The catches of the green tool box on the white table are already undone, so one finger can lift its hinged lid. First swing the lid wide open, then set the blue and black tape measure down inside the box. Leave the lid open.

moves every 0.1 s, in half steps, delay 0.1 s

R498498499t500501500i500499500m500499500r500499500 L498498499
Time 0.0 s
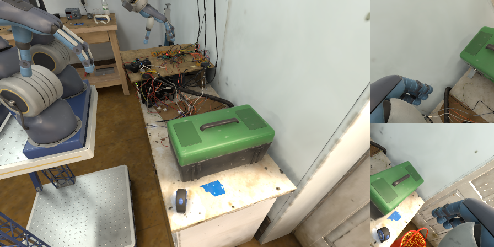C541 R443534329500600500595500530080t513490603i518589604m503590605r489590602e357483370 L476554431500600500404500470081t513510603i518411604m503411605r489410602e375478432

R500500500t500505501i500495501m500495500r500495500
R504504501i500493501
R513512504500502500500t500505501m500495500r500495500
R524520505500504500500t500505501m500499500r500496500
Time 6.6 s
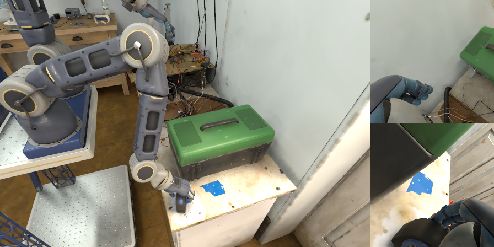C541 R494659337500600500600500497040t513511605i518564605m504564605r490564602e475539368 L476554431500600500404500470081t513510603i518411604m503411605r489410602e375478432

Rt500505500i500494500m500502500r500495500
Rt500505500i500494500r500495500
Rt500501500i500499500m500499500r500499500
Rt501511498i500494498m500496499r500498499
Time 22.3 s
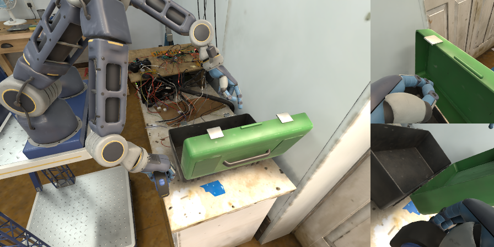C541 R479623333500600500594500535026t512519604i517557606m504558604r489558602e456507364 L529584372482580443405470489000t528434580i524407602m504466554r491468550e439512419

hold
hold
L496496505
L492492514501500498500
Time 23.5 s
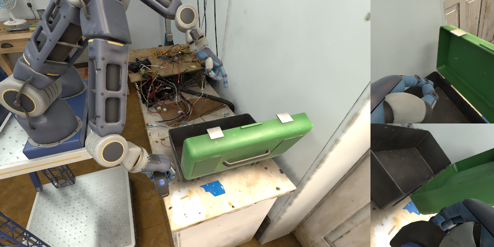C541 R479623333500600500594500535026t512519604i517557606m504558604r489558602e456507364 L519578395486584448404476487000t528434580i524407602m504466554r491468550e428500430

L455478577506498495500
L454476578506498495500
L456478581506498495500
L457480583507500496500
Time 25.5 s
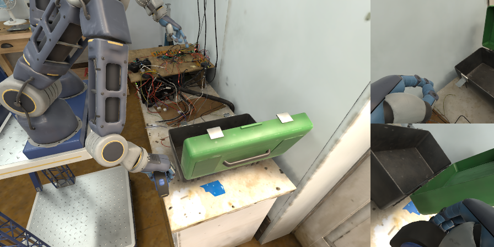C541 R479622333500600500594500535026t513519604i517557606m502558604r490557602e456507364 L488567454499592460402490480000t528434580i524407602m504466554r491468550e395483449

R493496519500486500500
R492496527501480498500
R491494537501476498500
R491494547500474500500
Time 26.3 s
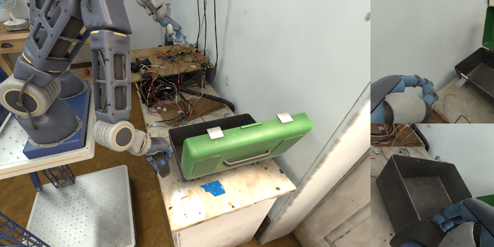C541 R476621351500600500578500563026t513519604i517557606m502558604r490557602e453505370 L488567454499592460402490480000t528434580i524407602m504466554r491468550e395483449

R505494568
R515494569t500527491m501494498
R523494565500502500500
R529494558500504500500
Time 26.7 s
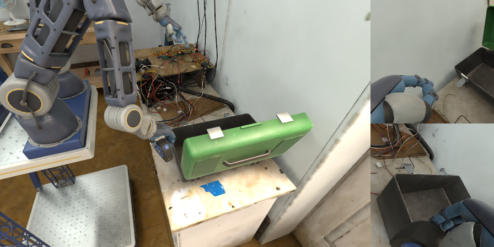C541 R478621364500600500576500565026t513519604i517557606m502558604r490557602e449502379 L488567454499592460402490480000t528434580i524407602m504466554r491468550e395483449

R537494550501506498500
R544496544501510498500
R550500537500518500500
R553500534500522500500
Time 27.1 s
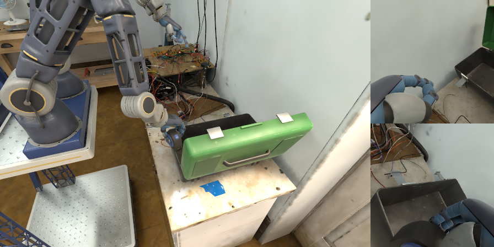C541 R488621376500600500581500559026t512519604i517557606m503558604r490557602e447501386 L488567454499592460402490480000t528434580i524407602m504466554r491468550e395483449

R556496529500522500500
R557496525498522499500
R562502522499520498500
R567508521501516498500
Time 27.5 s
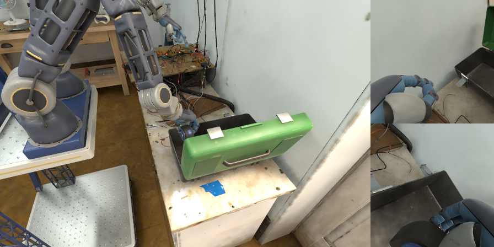C541 R499621382500600500589500546026t512519604i517557606m503558604r490557603e447503392 L488567454499592460402490480000t528434580i524407602m504466554r491468550e395483449

R565514521500516500500
R560522522500514500500
R553528519501510498500
R546534515501508498500
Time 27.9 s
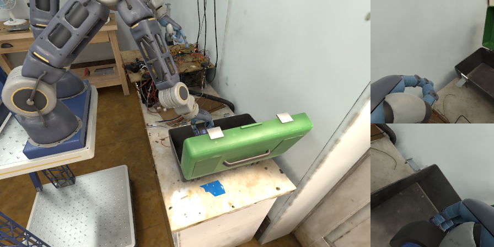C541 R515626387500600500594500535026t512519604i517557606m503558604r490557603e452510396 L488567454499592460402490480000t528434580i524407602m504466554r491468550e395483449

R538546513500506500500e534550512
R533558508498506499500e536558512
R521562506
R511560505
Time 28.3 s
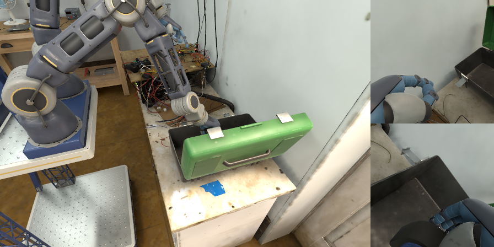C541 R524638390500600500595500530026t512519604i517557606m503558604r490557603e460521399 L488567454499592460402490480000t528434580i524407602m504466554r491468550e395483449

R507552504
R508544502
R504534501
R499526498
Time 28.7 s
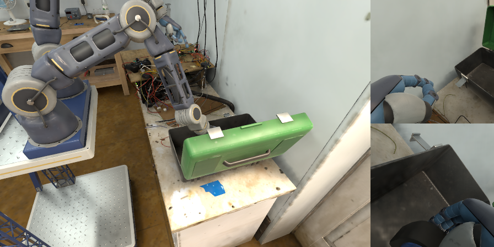C541 R526649391500600500595500530026t512519604i517557606m503558604r490557603e465533403 L488567454499592460402490480000t528434580i524407602m504466554r491468550e395483449

R498516499
R496510501
hold
hold
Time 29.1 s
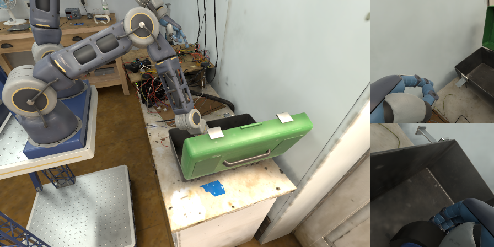C541 R526654391500600500595500530026t512519604i517557606m503558604r490557603e466538405 L488567454499592460402490480000t528434580i524407602m504466554r491468550e395483449

hold
R501504498
R501510498
R498510499e506510495
R498508501
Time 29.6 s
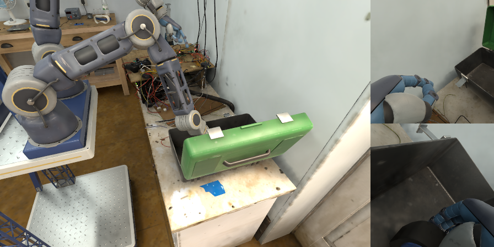C541 R526655391500600500595500530026t512519604i517557606m503558604r490557603e467539405 L488567454499592460402490480000t528434580i524407602m504466554r491468550e395483449

R498506501
R498506501
R498504499
R498504499
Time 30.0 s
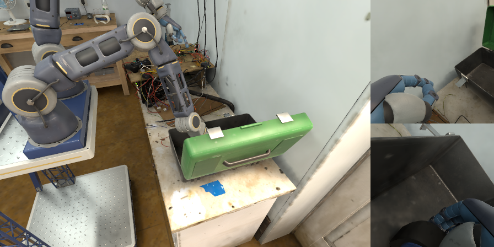C541 R526657391500600500595500530026t512519604i517557606m503558604r490557603e467541405 L488567454499592460402490480000t528434580i524407602m504466554r491468550e395483448

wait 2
R498502499t500521494i500486496m500496499r500496499
Rt500507499i500495499m500498500r500499500
Rt500499500i500501500m500501500r500501500
Rt500497500i500503500m500503500r500504500
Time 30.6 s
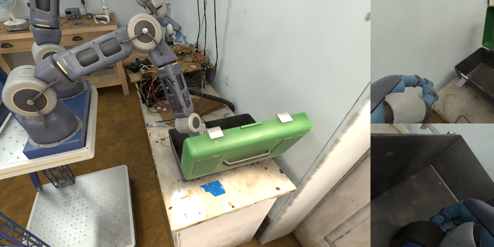C541 R526658391500600500595500530027t512518605i517557606m503558605r490557603e467542405 L488567454499592460402490480000t528434580i524407602m504466554r491468550e395483449

Rt500496500i500505500m500505500r500506500
Rt500485499i500517499m500517500r500515500
Rt500481499i500521499m500519500r500520500
Rt500486499m501515500r500515500
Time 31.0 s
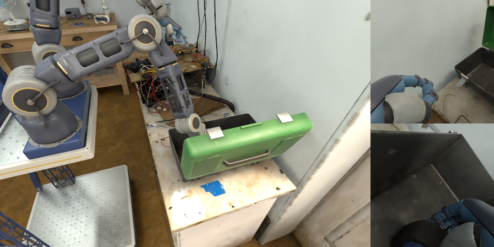C541 R526658391500600500595500530041t512511605i517565606m503566605r489565603e467542405 L488567454499592460402490480000t528434580i524407602m504466554r491468550e395483449

Rt500494500i500507500r500508499
hold
hold
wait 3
R498492499
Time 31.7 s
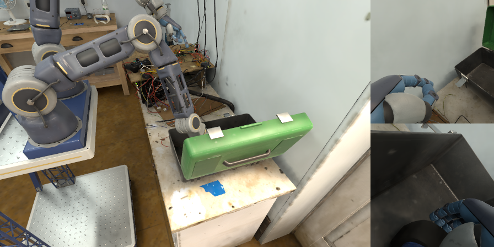C541 R526658391500600500595500530070t512498604i517581605m504580605r489581602e467542405 L488567454499592460402490480000t528434580i524407602m504466554r491468550e395483448

R500484500
R500474500
R498464499
R496450501
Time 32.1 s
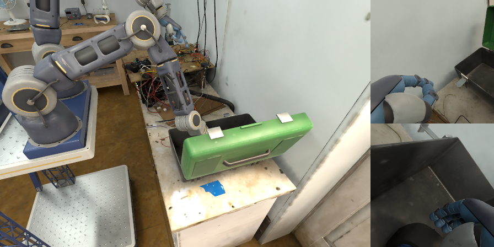C541 R526654391500600500595500530070t512498604i517581605m504580605r489581602e467539405 L488567454499592460402490480000t528434580i524407602m504466554r491468550e395483449

R494438500
R492428500e477434479
R490422497
R488422497
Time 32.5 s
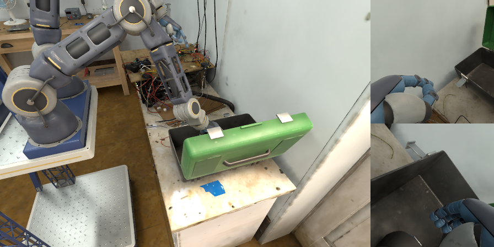C541 R525643391500600500595500530070t512498604i517581605m504580605r489581602e462528402 L488567454499592460402490480000t528434580i524407602m504466554r491468550e395483449

R485424494
R480424490
R476424489
R470428487e456436464
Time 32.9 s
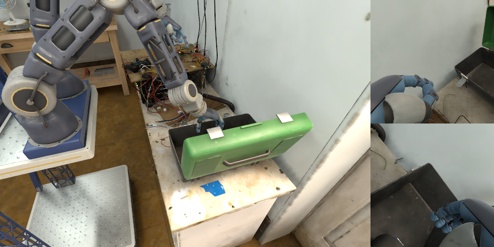C541 R521624390500600500595500530070t512498604i517581605m504580605r489581602e454513397 L488567454499592460402490480000t528434580i524407602m504466554r491468550e395483449

R465432486
R459434484
R456438485
R454444485
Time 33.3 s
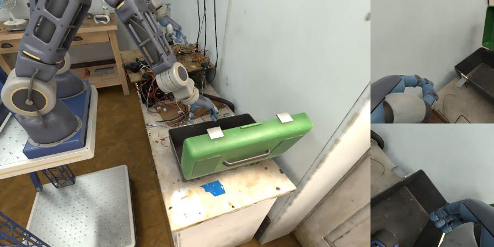C541 R513609386500600500595500530070t512498604i517581605m504580605r489581602e443499390 L488567454499592460402490480000t528434580i524407602m504466554r491468550e395483449

R454450485
R462458487
R470468489
R479480494
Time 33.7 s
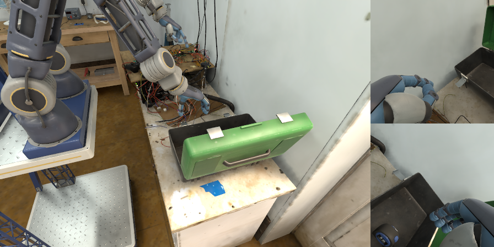C541 R505600384500600500595500530070t512498604i517581605m504580605r489581602e431490384 L488567454499592460402490480000t528434580i524407602m504466554r491468550e395483449

R486490498
R490496497
hold
R498498499
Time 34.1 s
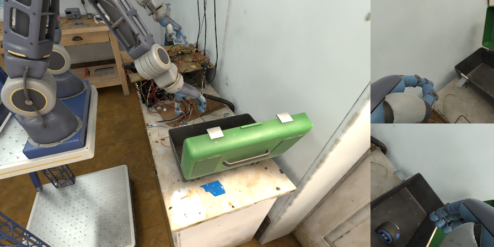C541 R502597383500600500595500530070t512498604i517581605m504580605r489581602e428487382 L488567454499592460402490480000t528434580i524407602m504466554r491468550e395483449

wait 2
Lt499506507i499501501m500501504
Lt497523519i497502501m500500519r500503512
Lt492552526i495503502m499478544r499492538
Lt489560518i495503501m499450545r498461551
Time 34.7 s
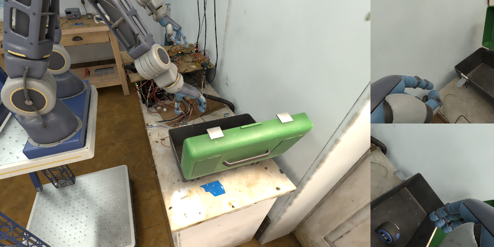C541 R502597383500600500595500530070t512498604i517581605m504580605r489581602e428487382 L488567454499592460402490480000t526448593i522409603m504468567r492471557e395483449

Lt488552505i497502501r498446538
Lt492531497m500469508r499451513
Lm500484500
Lt498506498r500489498
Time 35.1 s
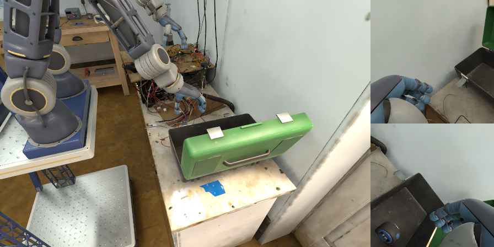C541 R502597383500600500595500530070t512498604i517581605m504580605r489581602e428487382 L488567454499592460402490480080t514507605i518411604m504418606r489417604e395483449

hold
hold
hold
hold
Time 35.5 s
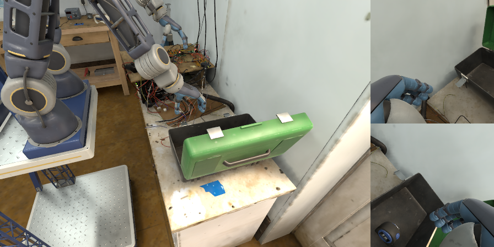C541 R502597383500600500595500530070t512498604i517581605m504580605r489581602e428487382 L488567454499592460402490480081t513510603i518411604m503411605r489410602e395483449

hold
hold
hold
hold
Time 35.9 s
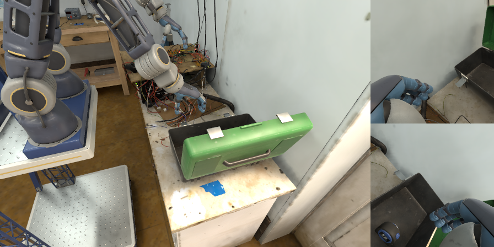C541 R502597383500600500595500530070t512498604i517581605m504580605r489581602e428487382 L488567454499592460402490480081t513510603i518411604m503411605r489410602e395483449

hold
